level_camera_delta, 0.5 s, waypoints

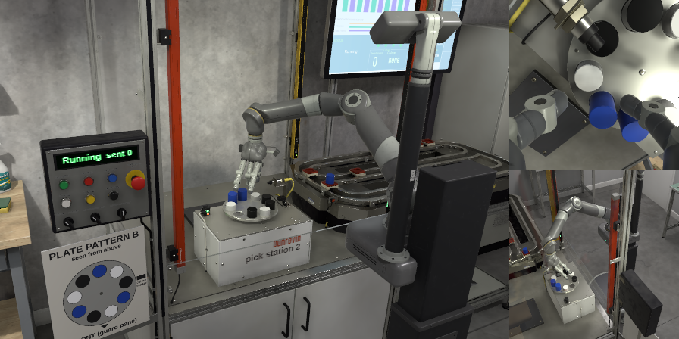R 18 766 1826, 0 100 0, -33 0 -94, 55, tips 0 -40 176, 30 124 157, 0 38 178, -30 124 157. Base. Camera 1833, 1 36 93, 100 -3 0

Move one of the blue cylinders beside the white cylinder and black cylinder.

R456501480500565499501t500500500i500501499m500500500r500500500 B500500500
